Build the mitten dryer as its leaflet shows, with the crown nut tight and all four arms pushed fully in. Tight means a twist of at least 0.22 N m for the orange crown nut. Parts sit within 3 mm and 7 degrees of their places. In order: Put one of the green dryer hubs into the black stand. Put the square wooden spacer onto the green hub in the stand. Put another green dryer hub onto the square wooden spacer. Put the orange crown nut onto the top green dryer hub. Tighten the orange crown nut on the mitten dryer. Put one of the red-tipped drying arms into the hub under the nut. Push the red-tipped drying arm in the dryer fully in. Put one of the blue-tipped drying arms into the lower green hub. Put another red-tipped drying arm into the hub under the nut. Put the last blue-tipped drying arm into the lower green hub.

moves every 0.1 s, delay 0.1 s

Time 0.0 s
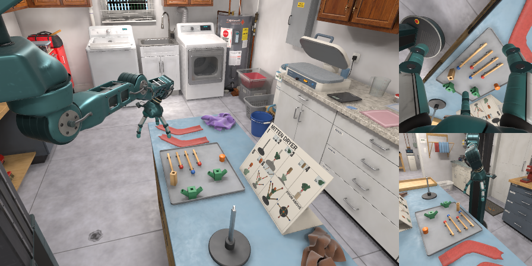C532 R447655505500600500587500550148t500416653i573542653m427542653e442578455

hold
B500500502
B500500508
B500500517
B500500527
B500500535
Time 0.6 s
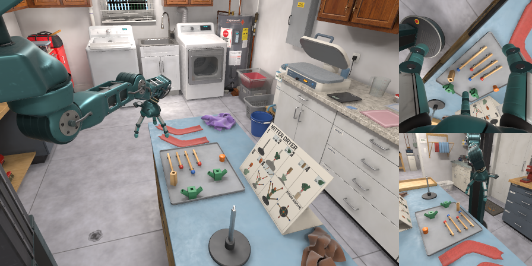C532 R441655507500600500584500554148t500416653i573542653m427542653e438578457

R498500501 B500500542
B500500549
B500500556
B500500562
B500500568
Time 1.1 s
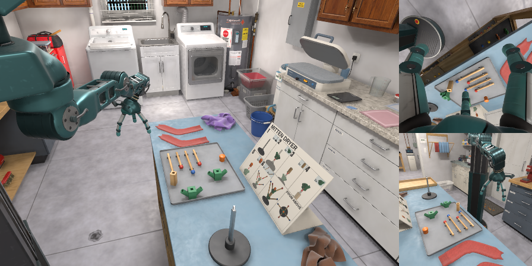C532 R413655513500600500572500569148t500416653i573542653m427542653e419579463

R499500500 B500500573
B500500576
B500500579
B500500582
B500500584
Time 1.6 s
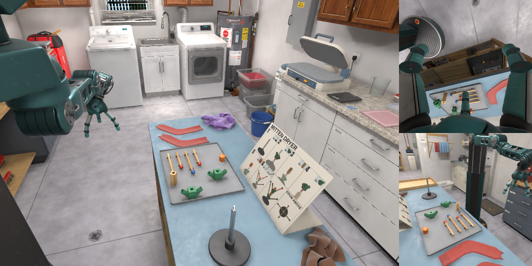C532 R365655511500600500547500588148t500416653i573542653m427542653e390579465

B500500584
B500500583
B500500583
B500500580
B500500577
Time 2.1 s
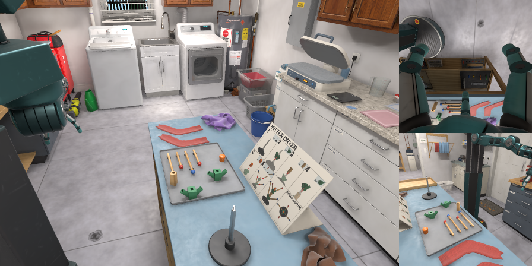C532 R325655496500600500521500598148t500416653i573542653m427542653e360579458

B500500572
B500500567
B500500563
B500500557
B500500549
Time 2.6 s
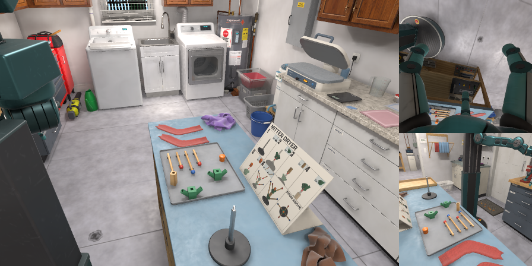C532 R295655475500600500496500600148t500416653i573542653m427542653e338579446

R501500500 B500500541
B500500534
R501499501 B500500526
R501499501 B500500517
R502500501 B500500509
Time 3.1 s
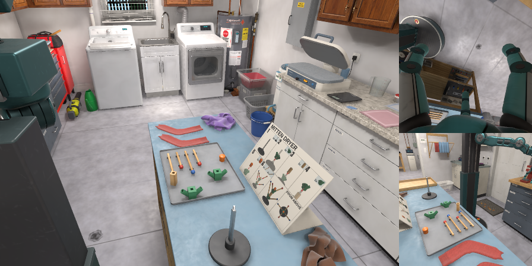C532 R283655462500600500485500599148t500416653i573542653m427542653e328578439

B503500503
B512500500
B525500499
B537500499
B547500499
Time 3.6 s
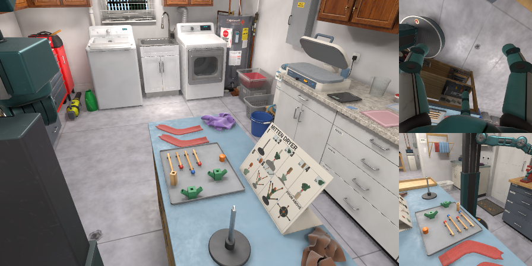C532 R281655470500600501484500599148t500416653i573542653m427542653e327578448

B555500500
B561500500
B564500500
B565500500
B563500500
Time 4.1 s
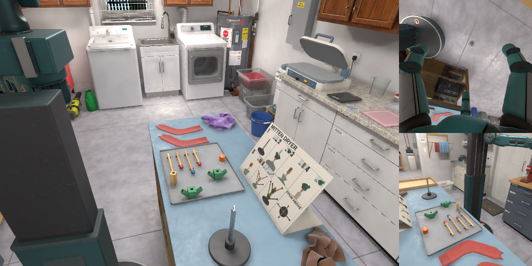C532 R276655503500600500484500599148t500416653i573542653m427542653e321578480

B559500500
B552500500
B543500500
B533500500
B521500500
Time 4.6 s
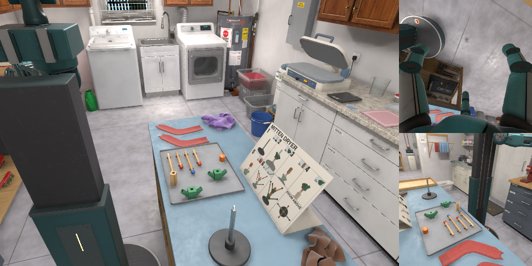C532 R272656530500600499484501599148t500416653i573542653m427542653e317578506

hold
B501500495
B499500488
B500500479
B500500470
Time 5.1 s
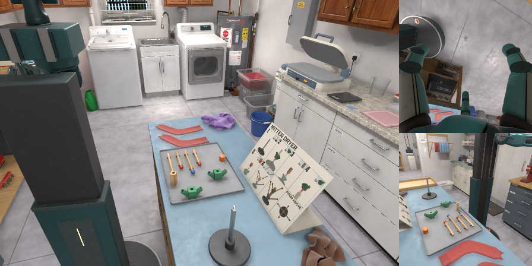C532 R275655534500600500487500599148t500416653i573542653m427542653e319578510

R501501504 B500500461
B500500454
B500500448
R501499499 B500500441
B500500435
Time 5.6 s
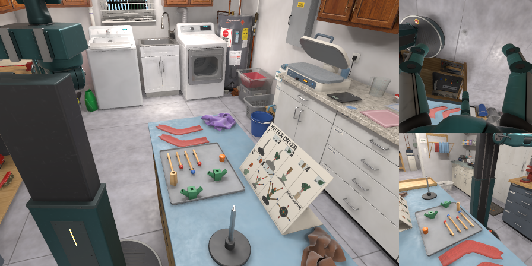C532 R298655555500600500508500600148t500416653i573542653m427542653e334578521

B500500430
R501500501 B500500426
B500500421
B500500419
B500500418
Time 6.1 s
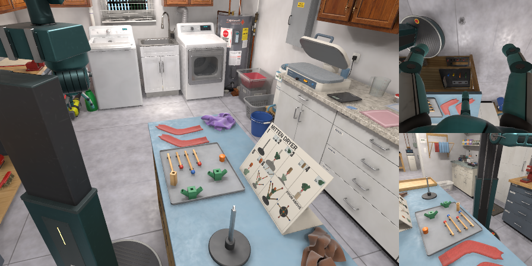C532 R336655575500600500536500593148t500416653i573542653m427542653e361578531

B500500416
B500500416
B500500417
B500500420
B500500422
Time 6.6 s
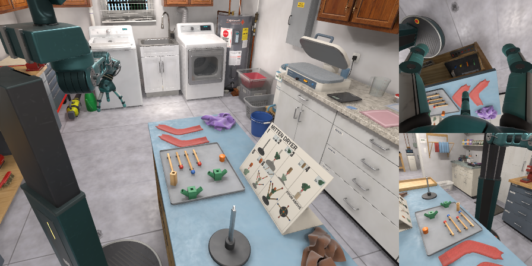C532 R377655583500600500560500580148t500416653i573542653m427542653e392578534

B500500426
B500500431
B500500437
B500500443
B500500450
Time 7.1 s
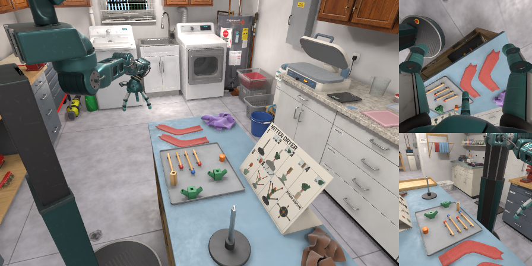C532 R418655580500600500579500561148t500416653i573542653m427542653e417578529

B500500456
R499500500 B500500465
B500500473
R499500501 B500500482
R499500501 B500500490
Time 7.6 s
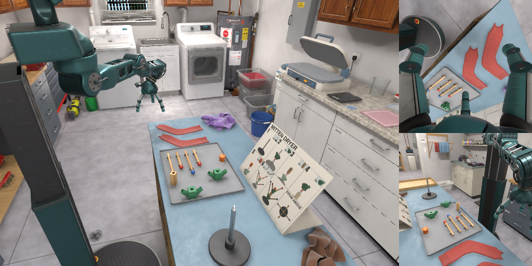C532 R433655576500600500585500553148t500416653i573542653m427542653e429578525

R498500500
hold
hold
hold
hold
hold
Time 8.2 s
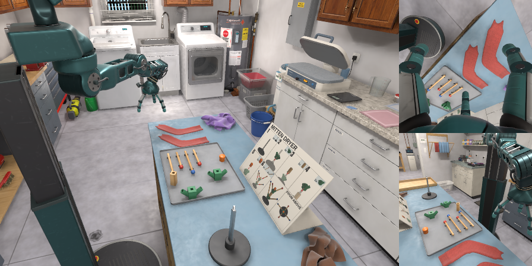C532 R433655575500600500585500552148t500416653i573542653m427542653e429578525

R503501499499500499500
R507504496498501497500
R512506493498502495500
R517508491497503494500
R522510488495504492500
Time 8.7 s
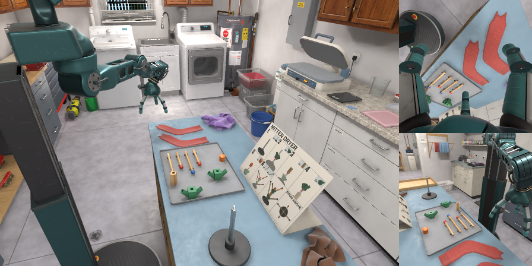C532 R438658573506600496587497550148t500416653i573542653m427542653e430579524

R527512484494505490500
R531513481493505488500
R536513478492505486500
R540513475491506484500
R543513471491507482500
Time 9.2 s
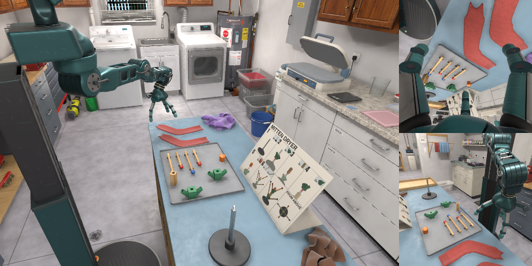C532 R456664562528594481589482543148t500416653i573542653m427542653e433585522

R546511468490507480500
R549508465489507479500
R550506463489507477500
R550503461488507476500
R550499458487507474500
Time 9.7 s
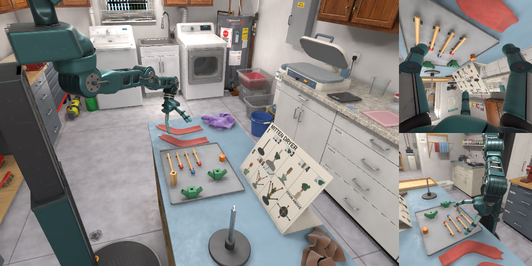C532 R483668542557571459582456537148t500416653i573542653m427542653e439593518

R549496455487506473500
R546493455487504473500
R543491455486503472500
R540488455485502472500
R535486455484500473500
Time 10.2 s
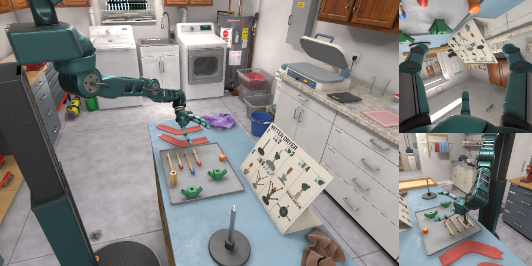C532 R511661515578518440552430548148t500416653i573542653m427542653e444604510

R531486456483498474500e506530478
R526488458481496477500e502539472
R523490458479495482500e500543467
R520495459479495490500e498543463
R517503464482497502500
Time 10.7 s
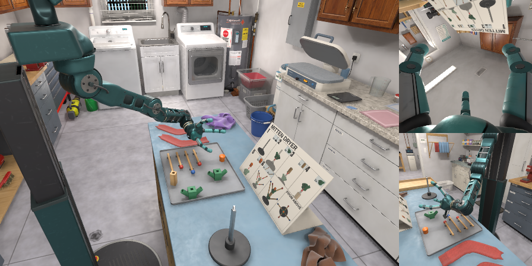C532 R523655495581475447527437572148t500416653i573542653m427542653e445623495

R515509471488499513500
R513511476494501519500
R511513479497500522500
R509513481499499524500
R506513481500498524500
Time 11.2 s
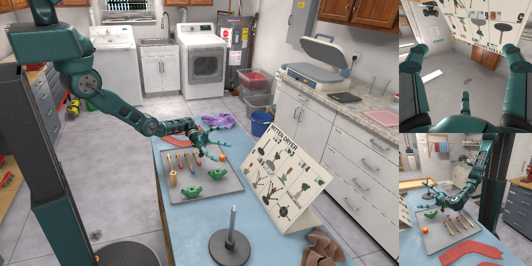C532 R530662482587498451544458580148t500416653i573542653m427542653e442636481

R503511482501496523500
R499510483501494523500
R496508484502493522500
R493506485502492521500
R490504486502491519500
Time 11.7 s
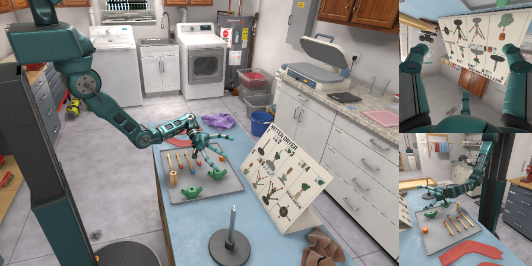C532 R529668473585536461549476584148t500416653i573542653m427542653e437644470

R487503487502490518500
R485501488502488517500
R483498488501487516500
R482496489501487515500
R480495490501487514500
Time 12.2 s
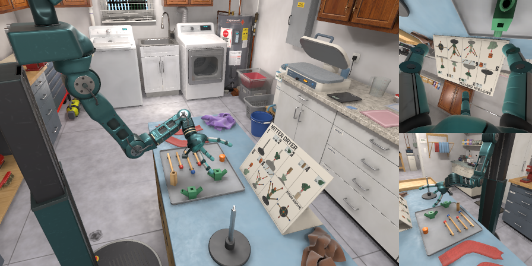C532 R520668467575564483533487594148t500416653i573542653m427542653e430649461

R478493490500486512500
R478492490499486510500
R478492491499487509500
R477491491498487509500
R477491491498487508500
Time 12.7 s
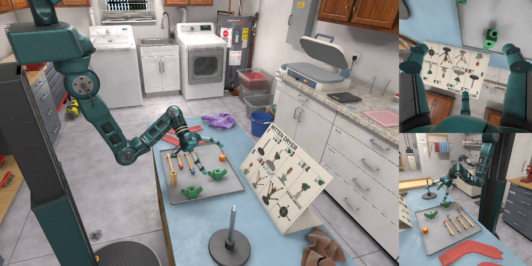C532 R508664462565576498512492599148t500416653i573542653m427542653e423652454

R478491491498488506500
R479491492498489505500
R481491492497490505500
R482492493497490504500
R483493493498491503500
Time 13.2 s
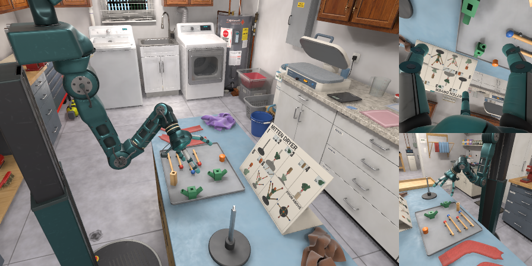C532 R497660458557582508492497600148t500416653i573542653m427542653e417654450

R485494494498493503500
R488495495498494502500
R490496496498495502500
R492496496498496501500
R495497497499498501500
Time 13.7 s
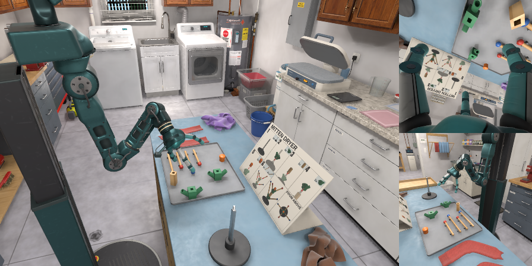C532 R490657455552585511480500598148t500416653i573542653m427542653e414654448

R497499499
R499500500500500500500
R500500500
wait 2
Rt500501500i496498501m504498501
Ri484491505m516491505
Rt500502500i484491505m516491505
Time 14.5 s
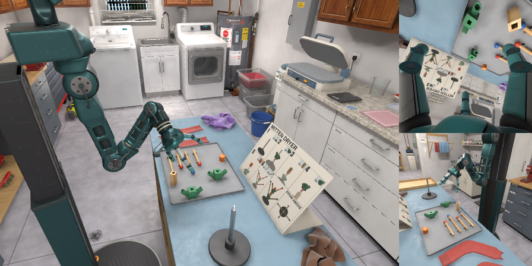C532 R490657455552585511480500598148t500416653i571541653m429541653e413654448

Rt500502500i484491504m516491504
Rt500503500i484491502m516491502
Rt500503500i484491501m516491501
Rt500504501i484491501m516491501
Rt500506500i484491499m516491499
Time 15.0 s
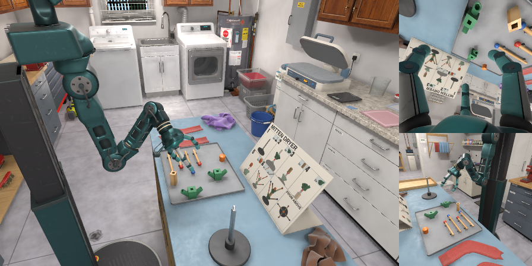C532 R490657455552585511480500598104t500421653i544525658m456525658e413654448

Rt500507500i484491498m516491498
Rt500507500i484491497m516491497
Rt500510500i485492497m515492497
Rt500511499i487493497m513493497
R500501500i488493497m512493497
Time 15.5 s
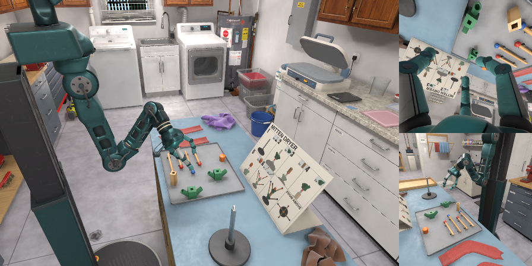C532 R490657455552585511480500598065t500432653i524514655m476514655e413654448

R500507500i490494498m510494498
R501514500t500501500
R501518500
R501519500i499499499m501499499
R501522500
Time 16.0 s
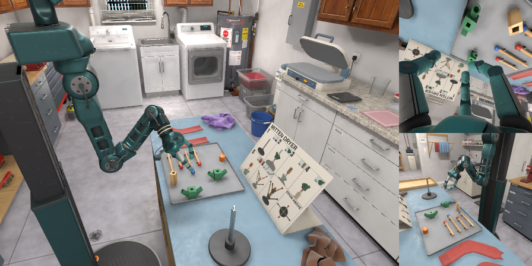C532 R490663455552585511480500598043t500439652i512507653m488507653e409655446

R502525499
R502528499
R501528499
R501526499
R501525500
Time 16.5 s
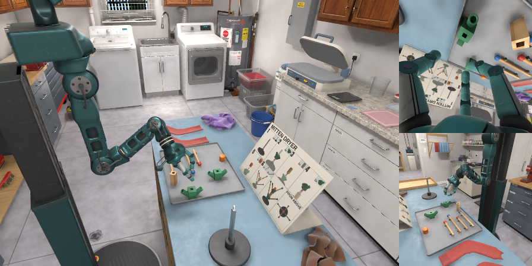C532 R491678455552585511480500598043t500439652i512507652m488507652e401655443

R501524500
R500521500
R500516500
R500511500
R500506500
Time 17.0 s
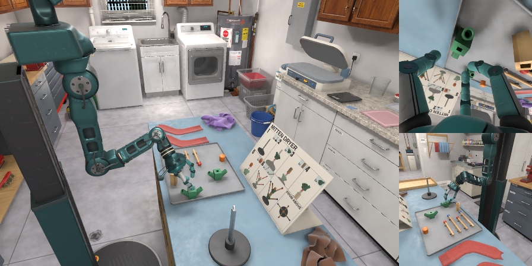C532 R491688455552585511480500598043t500439652i512507652m488507652e398655442

hold
hold
hold
R500507500
R500515500
R500518499
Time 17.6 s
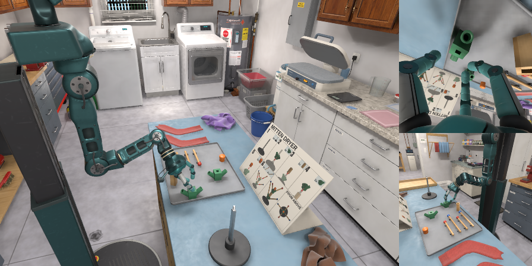C532 R491691455552585511480500598043t500439652i512507652m488507652e398655442

R501517499
R501517499
R501516500
R501511499
R501506498
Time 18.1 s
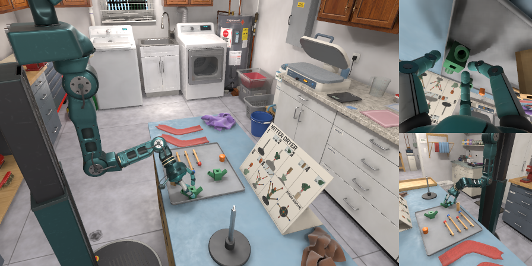C532 R492700454552585511480500598043t500439652i512507652m488507652e397655441

R501503498
R501501498
hold
R500500499
R500500500
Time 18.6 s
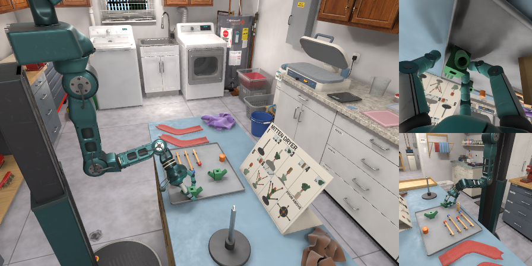C532 R492701453552585511480500598043t500439652i512507652m488507652e397655441

hold
Rt500513500
Rt500519501
Rt500518501
Rt500516501
Rt500515500
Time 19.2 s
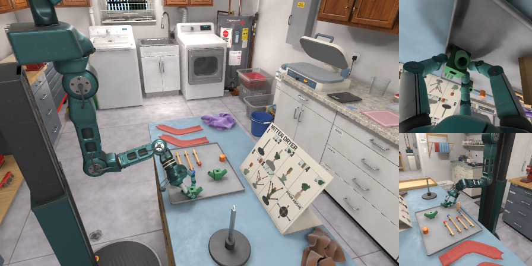C532 R492701453552585511480500598032t500456653i512507652m488507652e397655441

Rt500516499
Rt500518498m501499500
Ri498499500m502499500
Ri497498500m504498500
Ri496498500m505497499
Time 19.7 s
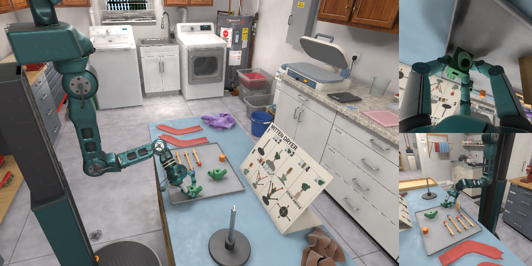C532 R492701453552585511480500598030t500460656i513508653m487508653e397655441

Ri495497499m506497498
hold
hold
R501494500
R502486500
R503477498
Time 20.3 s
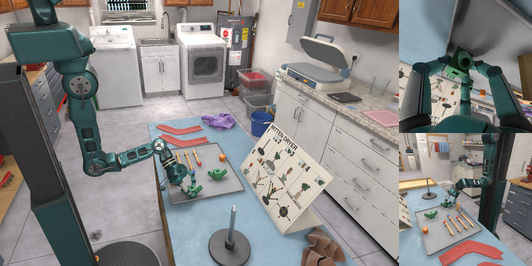C532 R493698453552585511480500598030t500460656i513507654m487507654e397655442

R502471495500499500500
R504466491
R506463488
R507462486500499500500
R508463483
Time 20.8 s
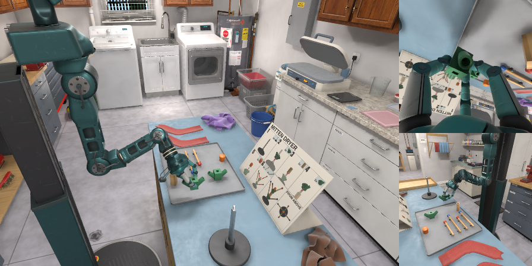C532 R495678448552585512478500598030t500460656i513507654m487507654e402655443

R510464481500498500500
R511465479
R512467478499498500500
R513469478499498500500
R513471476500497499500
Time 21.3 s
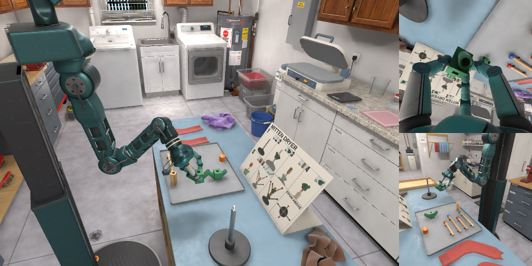C532 R501662437551585513475500597030t500460656i513507654m487507654e416654444

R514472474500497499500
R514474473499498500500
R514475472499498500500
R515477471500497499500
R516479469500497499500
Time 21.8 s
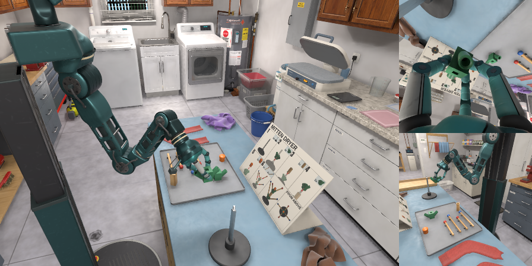C532 R509648423551584516470500595030t500460656i513507654m487507654e432650438

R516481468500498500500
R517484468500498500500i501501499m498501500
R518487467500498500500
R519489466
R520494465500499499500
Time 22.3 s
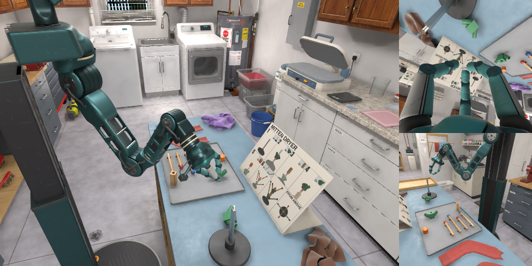C532 R520639403550584519466500594017t500477652i512507652m489507652e445642427

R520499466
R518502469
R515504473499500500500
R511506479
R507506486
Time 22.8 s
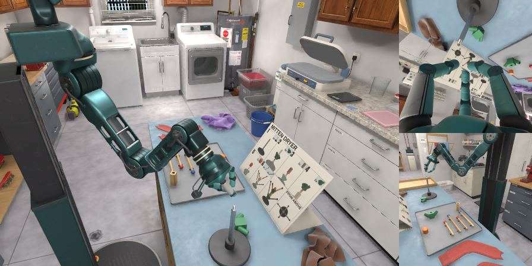C532 R528641389550585519465500594017t500477652i512507652m488507653e449637418

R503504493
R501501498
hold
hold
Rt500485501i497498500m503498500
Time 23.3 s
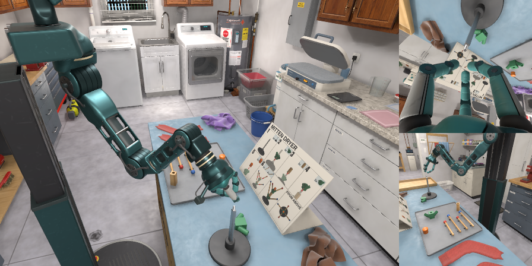C532 R528642388550584518465500594017t500477652i512507652m488507653e449636418

Rt500480503
Rt500479503
Rt500480501
Rt500482499
Rt500484498
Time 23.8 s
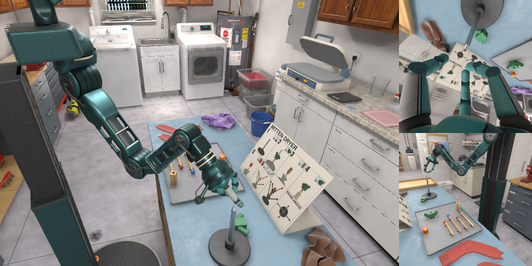C532 R528642388550584518465500594034t500445655i509505652m491505653e449637418

Rt500489498
hold
hold
R499499507
R498499516
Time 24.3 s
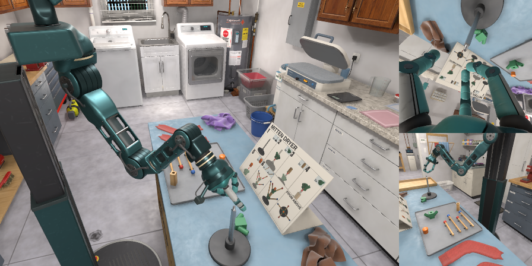C532 R528642389550584518465500594039t500437653i509505652m491505653e449637418

R497501525
R497503532
R497504539
R497505543500501500500
R496508544
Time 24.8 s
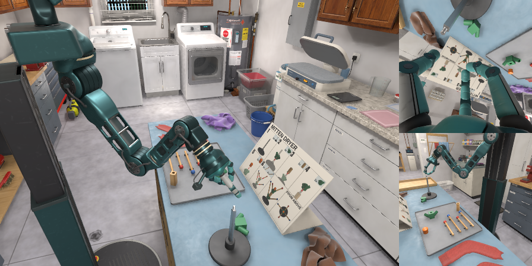C532 R526643406551584518466501594039t500437653i509505652m491505653e447641428

R496510544500501501500
R497511544501501501500
R497512544501502501500
R498513543500502501500
R500513542500502501500
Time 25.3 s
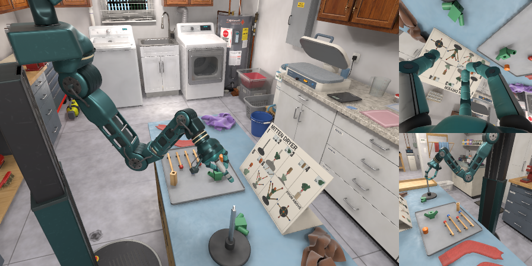C532 R525649430550585516469500595039t500437653i509505652m491505653e442646441

R500515542500502501500
R499516542500503501500
R499517542
R499519542500502500500
R499520540500503501500
